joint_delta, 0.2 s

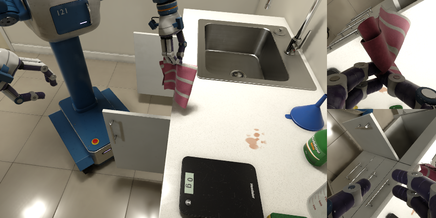R joints 144 18 64 19 -88 -112, 598 -243 1127, -6 58 -82, -15 80 58, 27, tips 0 -22 145, 12 21 147, -12 21 147. L joints 149 -12 75 6 -52 -72, 679 146 1095, 36 5 -93, -21 98 -3, 0, tips 0 5 145, 12 -6 146, -12 -5 143. Torso joints 671. Camera 1103 -272 1526, -50 43 -75, 62 78 4

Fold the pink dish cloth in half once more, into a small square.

R500500500500501500500t500499501i500501500m500500500 L535498556549522368501t500470478i500527485m500516491
